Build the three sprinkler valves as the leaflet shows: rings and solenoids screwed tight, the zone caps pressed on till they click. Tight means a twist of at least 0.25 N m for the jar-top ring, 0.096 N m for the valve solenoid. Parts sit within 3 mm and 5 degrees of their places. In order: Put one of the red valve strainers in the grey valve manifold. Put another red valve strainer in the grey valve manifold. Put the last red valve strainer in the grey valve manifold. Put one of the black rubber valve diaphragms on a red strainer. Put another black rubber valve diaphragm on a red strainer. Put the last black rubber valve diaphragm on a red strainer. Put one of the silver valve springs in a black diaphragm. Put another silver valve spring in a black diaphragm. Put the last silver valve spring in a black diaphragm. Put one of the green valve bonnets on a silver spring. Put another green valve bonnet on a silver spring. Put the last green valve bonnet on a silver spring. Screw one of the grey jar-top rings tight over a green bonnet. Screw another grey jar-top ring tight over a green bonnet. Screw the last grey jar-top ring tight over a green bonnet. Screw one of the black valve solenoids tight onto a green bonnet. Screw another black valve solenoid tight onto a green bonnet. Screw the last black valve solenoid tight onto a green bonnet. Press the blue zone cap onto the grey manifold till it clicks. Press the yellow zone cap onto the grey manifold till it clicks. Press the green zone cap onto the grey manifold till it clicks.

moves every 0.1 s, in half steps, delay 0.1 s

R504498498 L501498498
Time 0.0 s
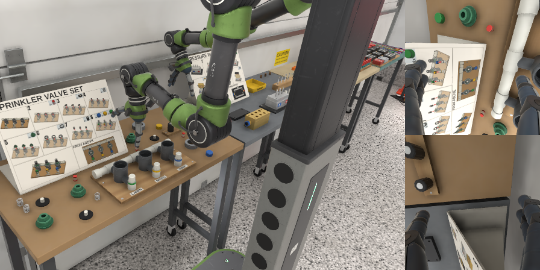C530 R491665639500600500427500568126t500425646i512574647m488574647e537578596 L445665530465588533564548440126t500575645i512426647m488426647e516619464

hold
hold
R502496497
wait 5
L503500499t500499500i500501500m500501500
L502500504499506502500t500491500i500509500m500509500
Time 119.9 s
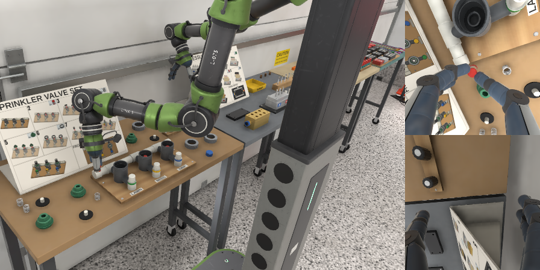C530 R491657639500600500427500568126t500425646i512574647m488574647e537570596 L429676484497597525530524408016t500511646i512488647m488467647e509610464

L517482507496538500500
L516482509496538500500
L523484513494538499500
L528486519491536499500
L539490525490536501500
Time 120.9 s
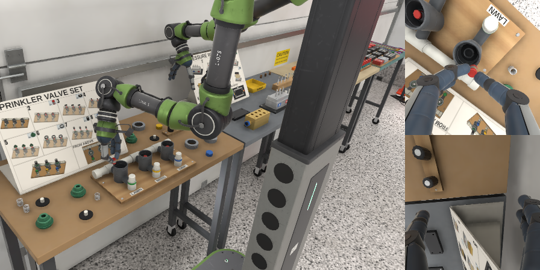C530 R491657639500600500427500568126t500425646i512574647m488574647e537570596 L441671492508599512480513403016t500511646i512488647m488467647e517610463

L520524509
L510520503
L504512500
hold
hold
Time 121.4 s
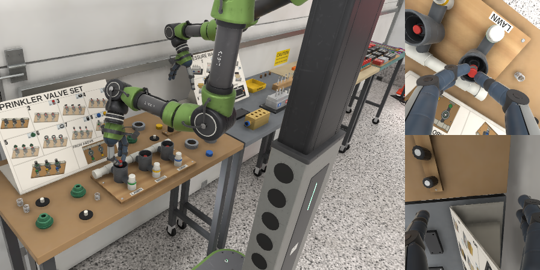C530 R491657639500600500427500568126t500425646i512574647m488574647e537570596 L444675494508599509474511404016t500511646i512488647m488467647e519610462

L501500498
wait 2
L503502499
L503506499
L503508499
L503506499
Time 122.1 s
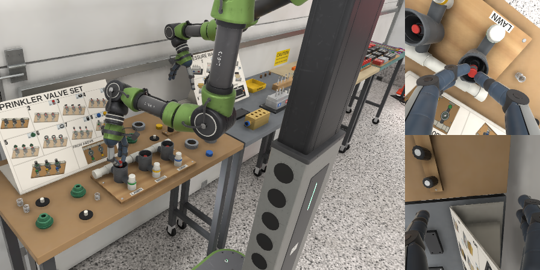C530 R491657639500600500427500568126t500425646i512574647m488574647e537570596 L444676494508599510475511404016t500511646i512488647m488467647e519610462

L503504499
hold
L503500499
hold
hold
Lt500503500i500501498
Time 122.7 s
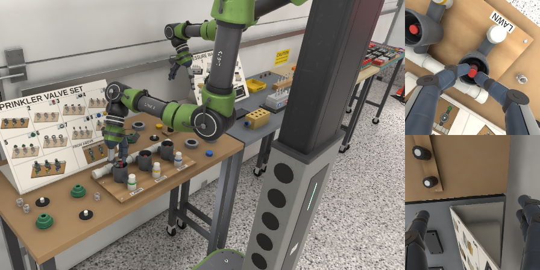C530 R491657639500600500427500568126t500425646i512574647m488574647e537570596 L445677494508599510475511404016t500511646i512488647m488467647e519610462

Lt500505500
Lt500505500i500502498
Li500503498
Lt500501500i500504498
Lt500499501i500504500
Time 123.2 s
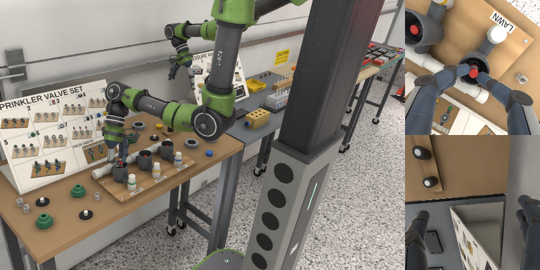C530 R491657639500600500427500568126t500425646i512574647m488574647e537570596 L445677495508599510474511404020t500515645i512488646m488467647e519610462

Lt500497501
Lt500495501i500504501
Lt500494500i500503501
Lt500494499
Lt500495498i500505498
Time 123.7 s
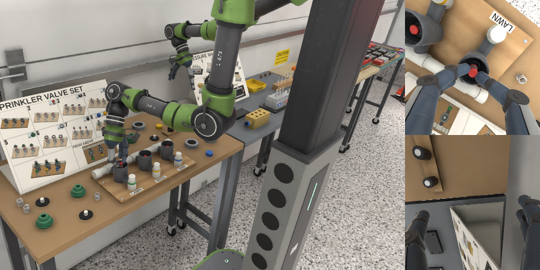C530 R491657639500600500427500568126t500425646i512574647m488574647e537570596 L445677494508599510475511404018t500512647i512487648m488467647e519610462

Lt500497497i500507497
Lt500499496i500505497
Lt500501497i500505497
Lt500508498i500500498
Lt500511500i500498498
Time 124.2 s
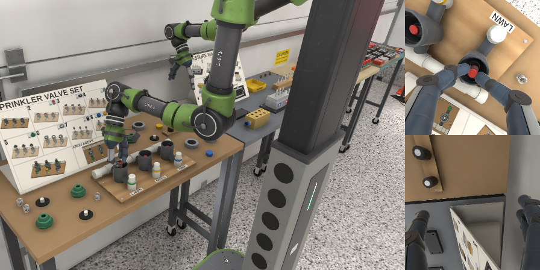C530 R491657639500600500427500568126t500425646i512574647m488574647e537570596 L445677494508599510475511404018t500513644i512488647m488467647e519610462

Lt500514502i500497498
Lt500514505i500498500
Lt500508504i500500501
Lt500502504
Lt500498503
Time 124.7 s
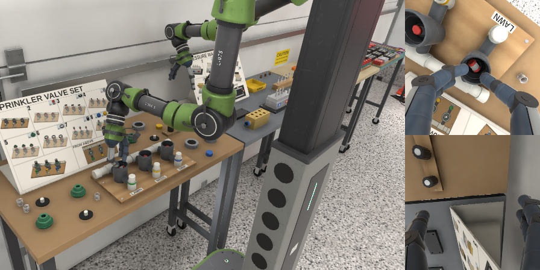C530 R491657639500600500427500568126t500425646i512574647m488574647e537570596 L445676495508599510474511404026t500520645i512486646m488467647e519610462

Lt500497503
hold
Lt500503502
Lt500507500
Lt500509499
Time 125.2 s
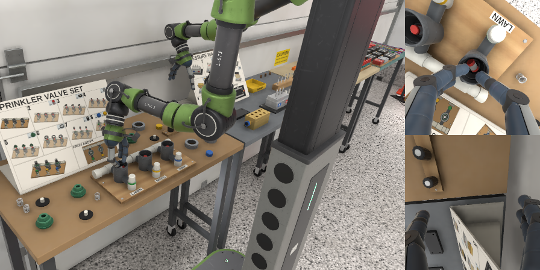C530 R491657639500600500426500568126t500425646i512574647m488574647e537570596 L445677494508599510475511404019t500513647i512487646m488467647e519610462

Lt500507497
Lt500507497
L500498496t500509499
L502488497t500509502
L501476498500502500500t500504504
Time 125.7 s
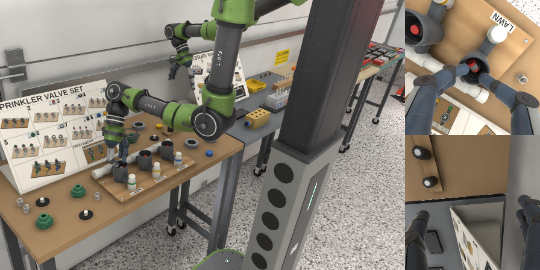C530 R491657639500600500427500568126t500425646i512574647m488574647e537570596 L445677495508599510474511404025t500519642i512487646m488467647e519610462

L498474496499512502500t500499503
L492474498497524505500
L488482497496534507500
L485490498495542509500
L484496500494546510500
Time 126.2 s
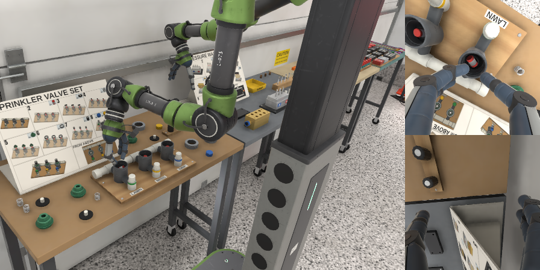C530 R491657639500600500427500568126t500425646i512574647m488574647e537570596 L443672494507599508464510407026t500520646i512487646m488467647e520610461

L482498499494548510500
L483498497494548510500
L483498497494546510500
L483500497494546510500
L483500497494546510500
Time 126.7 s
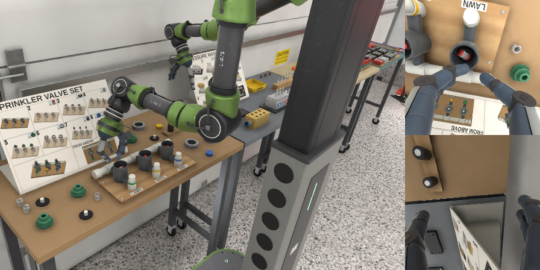C530 R491657639500600500427500568126t500425646i512574647m488574647e537570596 L440672494502600502436503424025t500519646i512487646m488467647e523610459

L483500497494548510500
L485500498494548510500
L485500498494546510500
L486500496494544510500
L488500497496540511500
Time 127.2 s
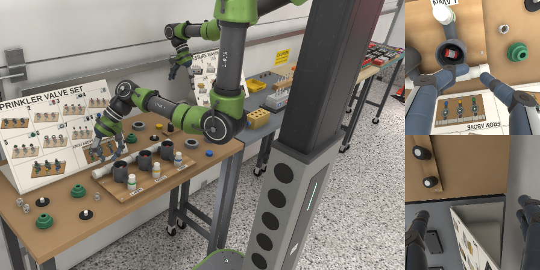C530 R491657639500600500427500568126t500425646i512574647m488574647e537570596 L436672494496600498414495449025t500519646i512487646m488467647e526610457

L489500498497536510500
L492500498498528508500
L494500499497522505500
L496498500
L498498499
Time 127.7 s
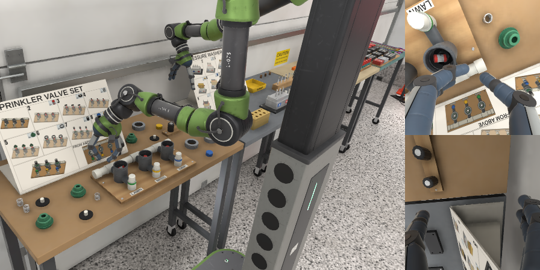C530 R491657639500600500427500568126t500425646i512574647m488574647e537570596 L433672493489599496405489471025t500519646i512487646m488467647e529610455

hold
hold
hold
Lt500516501i500491500m500485500
Lt500515501i500489501
Lt500514500i500489501m500485500
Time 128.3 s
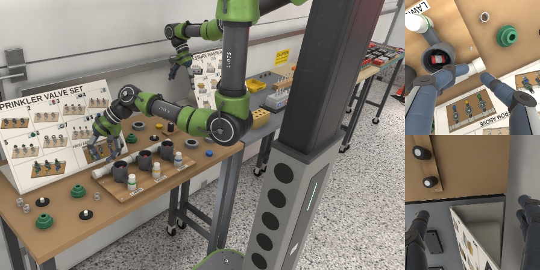C530 R491657639500600500427500568126t500425646i512574647m488574647e537570596 L433672493488599496404488474031t500522646i512485646m488464647e530610455

Lt500512499i500488501m500484499
Li500488501m500487499
Li500489500m500489499
Li500489499m500492499
Li500489499m500494500
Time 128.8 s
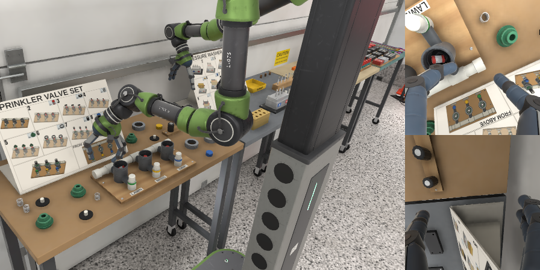C530 R491657639500600500427500568126t500425646i512574647m488574647e537570596 L433672493488599496404488474070t500541646i512467648m488441646e530610455

Lm500495500
Lm500495500
Lm500495500
Lm500495500
Li500499500m500495499
Lm500494499
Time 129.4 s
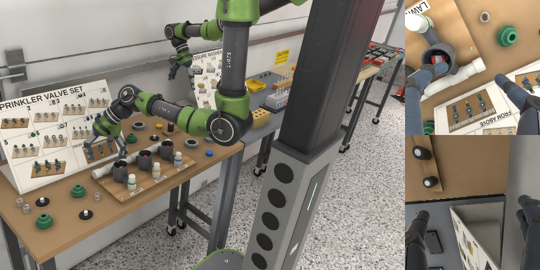C530 R491657639500600500427500568126t500425646i512574647m488574647e537570596 L433672493488599496404488474082t500542646i512457647m488430646e530610455

L501502498m500494499
L502504501m500495499
L502508501m500495499
L502512501m500494498
L500514500m500494498
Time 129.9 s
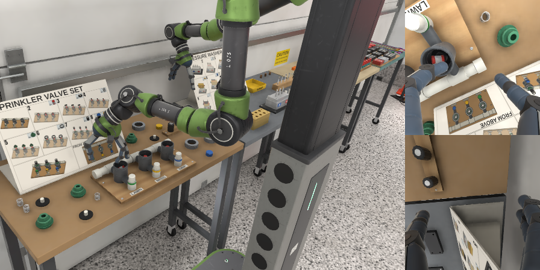C530 R491657639500600500427500568126t500425646i512574647m488574647e537570596 L433673494489599496404488474087t500542646i512456647m488421644e530610455

L500516500m500496498
L500516500
L502514501
L503510499
L503508499
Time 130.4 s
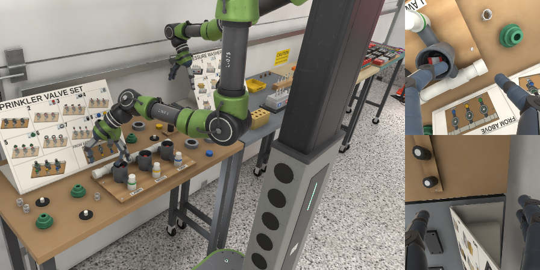C530 R491657639500600500427500568126t500425646i512574647m488574647e537570596 L433677494488599496404488474089t500542646i512456647m488416642e529610456

L501508498
L501508498
L501506498
L503504499
L503504499
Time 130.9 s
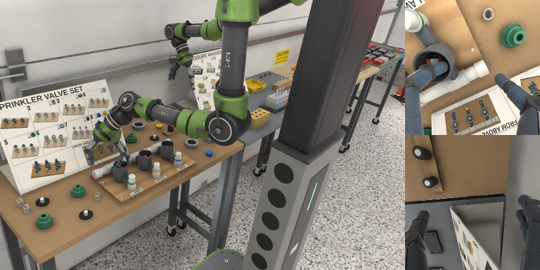C530 R491657639500600500427500568126t500425646i512574647m488574647e537570596 L433678494488599496404488474089t500542646i512456647m488416642e529610456

L503504499
L501504498
hold
hold
hold
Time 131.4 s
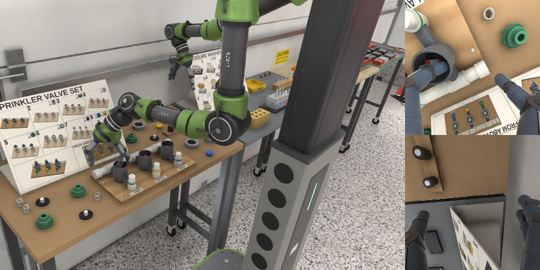C530 R491657639500600500427500568126t500425646i512574647m488574647e537570596 L433679494488599496404488474089t500542646i512456647m488416642e529610456

hold
hold
L503500499
L503502499
L501502498
hold
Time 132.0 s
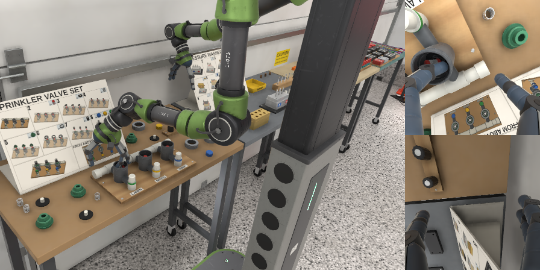C530 R491657639500600500427500568126t500425646i512574647m488574647e537570596 L433680494489599496404488474089t500542646i512456647m488416642e528610456

hold
hold
L503500499
L503502499
hold
hold
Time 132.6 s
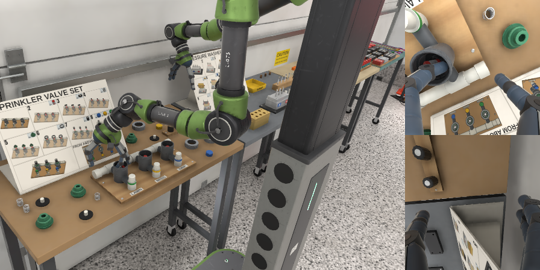C530 R491657639500600500427500568126t500425646i512574647m488574647e537570596 L433680494488599496404488474089t500542646i512456647m488416642e528610456

hold
Li500499500
Li500498500
hold
Li500497499
L503498499
L503496499i500496499
Li500497500
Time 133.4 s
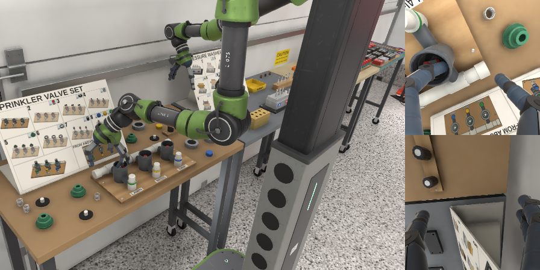C530 R491657639500600500427500568126t500425646i512574647m488574647e537570596 L433680494489599496404488474089t500542646i512456646m488416642e528610456

L501496498i500497501
L501494498i500498502
L501494498i500499502
L501492498i500500502
L501492498i500502500
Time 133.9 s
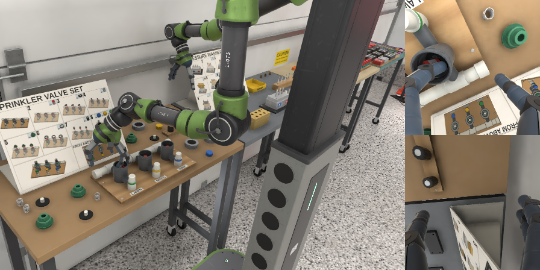C530 R491657639500600500427500568126t500425646i512574647m488574647e537570596 L433679494488599496404488474090t500542646i512454647m488416642e528610456

L501486498i500502499
L503482499
L503476499i500500499
L502474501
L502474501
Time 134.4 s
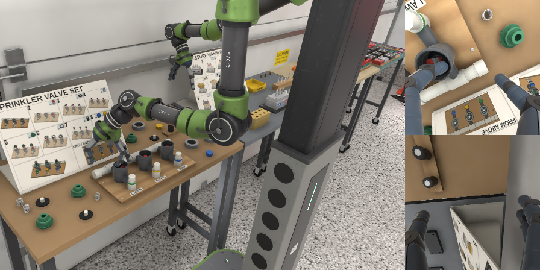C530 R491657639500600500427500568126t500425646i512574647m488574647e537570596 L433677494488599496404488474089t500542646i512456647m488416642e529610456

L500478500
L501486498
hold
hold
hold
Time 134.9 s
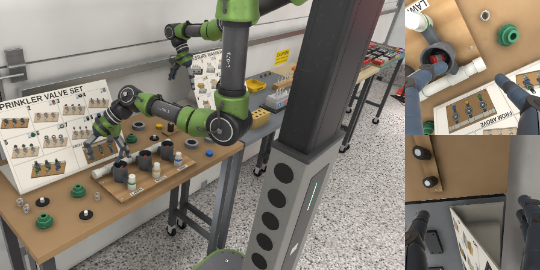C530 R491657639500600500427500568126t500425646i512574647m488574647e537570596 L433673494488599496404488474089t500542646i512456647m488416642e529610455

Li500495500m500502501
Li500489500m500508504
Li500493501m500513506
Li500495501m500516506
Li500496501m500516506
Li500495501m500516505
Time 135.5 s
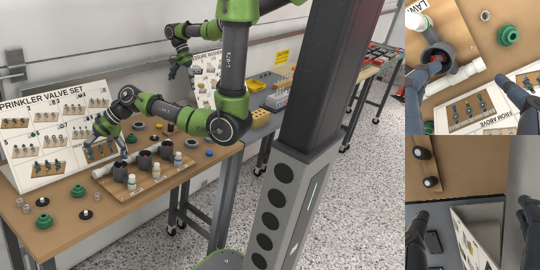C530 R491657639500600500427500568126t500425646i512574647m488574647e537570596 L433673494488599496404488474087t500542646i512447648m488430648e529610455

Li500495501m500516504
Li500495500m500516503
Li500494500m500516502
Li500494500m500516501
Li500494500m500512500
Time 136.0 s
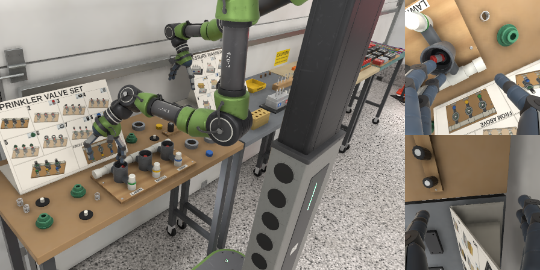C530 R491657639500600500427500568126t500425646i512574647m488574647e537570596 L433673494488599496404488474079t500542646i512436648m488456653e529610455

Li500494499m500509499
Li500494499m500507499
Li500494499m500506499
L498500496504500493500i500495499m500506499
L491504495506498481500m500505498
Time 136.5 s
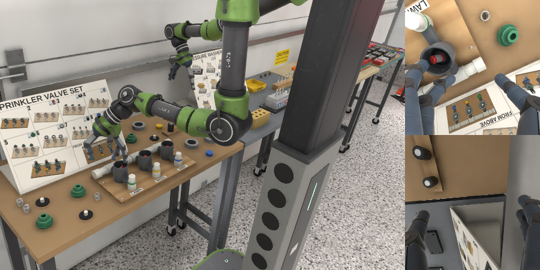C530 R491657639500600500427500568126t500425646i512574647m488574647e537570596 L433673494489599496404488474077t500542646i512428647m488467652e529610455

L486508492508496477500m500504498
L483512490m500504498
L486512492503498490500m500504498
Lm500504498
L498502496m500504498
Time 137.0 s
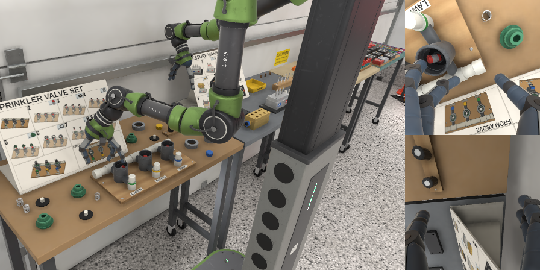C530 R491657639500600500427500568126t500425646i512574647m488574647e537570596 L430675493500600500404500472075t500542646i512426647m488475649e525610459

Lm500504498
hold
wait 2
L502502501
L503506502
L503510502
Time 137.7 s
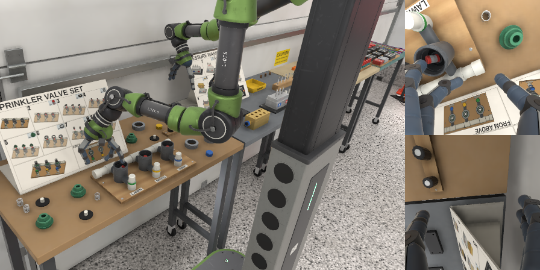C530 R491657639500600500427500568126t500425646i512574647m488574647e537570596 L430675493500600500404500472072t500542646i512426647m488479647e524610459

L503512502
L503512499
L503510499
hold
L501504498
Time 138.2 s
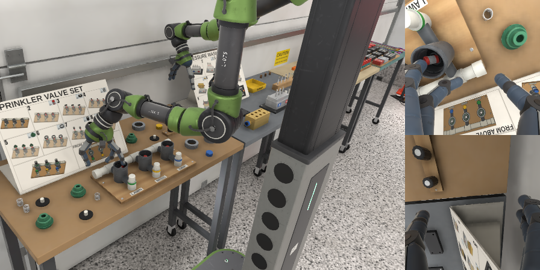C530 R491657639500600500427500568126t500425646i512574647m488574647e537570596 L430678493500600500404500472072t500542646i512426647m488479647e524610459

L498504499
L497502498
hold
L498500496i500501500
L498500496i500502500
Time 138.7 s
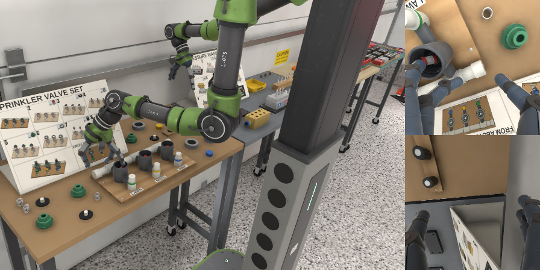C530 R491657639500600500427500568126t500425646i512574647m488574647e537570596 L429679493500600500404500472073t500542646i512425646m488479647e523610460

L498498496i500504501
Li500505501
L499498497i500505502
L497498498i500500501
L497498498i500498500
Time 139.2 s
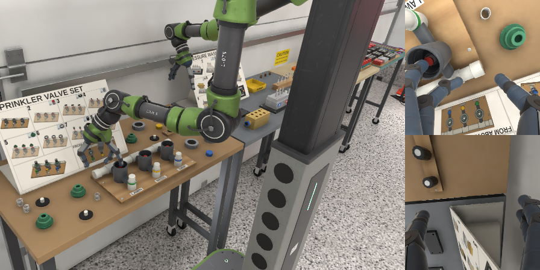C530 R491657639500600500427500568126t500425646i512574647m488574647e537570596 L429679493500600500404500472071t500542646i512429647m488479647e523610460

Li500497500
Li500498500
L501498498i500499500
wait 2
L501492498
L501486498
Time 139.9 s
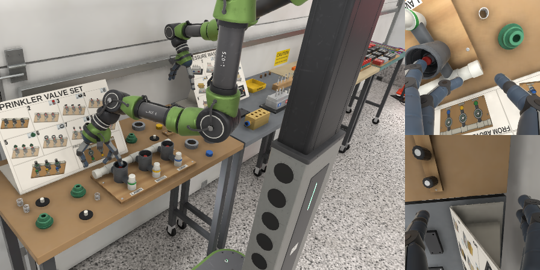C530 R491657639500600500427500568126t500425646i512574647m488574647e537570596 L428678492500600500404500472073t500542646i512426647m488479647e522610460

L501478498
L503472499
L503470499
L501474498
hold
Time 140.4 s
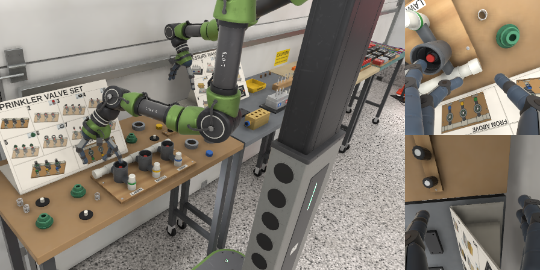C530 R491657639500600500427500568126t500425646i512574647m488574647e537570596 L428674492500600500404500472073t500542646i512426647m488479647e523610460

hold
hold
hold
L503498488502496501500t500496500i500504500m500502500
L502498473503492499500t500488500i500512500
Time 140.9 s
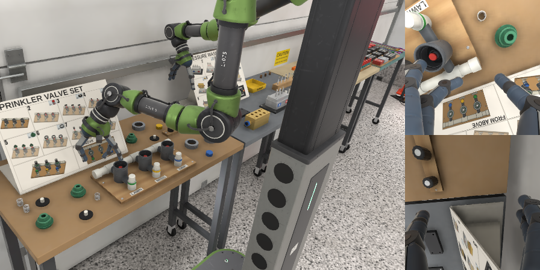C530 R491657639500600500427500568126t500425646i512574647m488574647e537570596 L428672492500600500404500472072t500542646i512426647m488479647e523610460

L503500455504484498500t500488500i500511499
L502500441505480496500t500488500i500509499
L502502428507474495500t500488500i500509499
L501504418508470493500t500494500i500511500
L502506409508466493500t500494500i500511500
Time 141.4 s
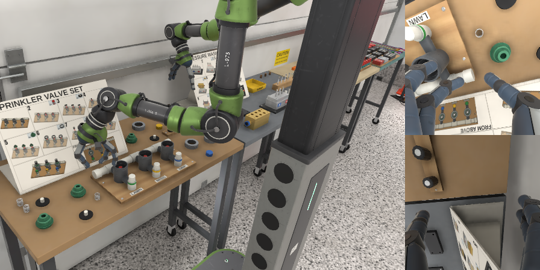C530 R491657639500600500427500568126t500425646i512574647m488574647e537570596 L428673480503600505409505458044t500523646i512445647m488481647e525610460

L505508404507464495500i500512500
L506516405505466496500i500511500
L507524407501466498500i500512500
L509530413500468500500i500512500
L507532419500470500500i500512500
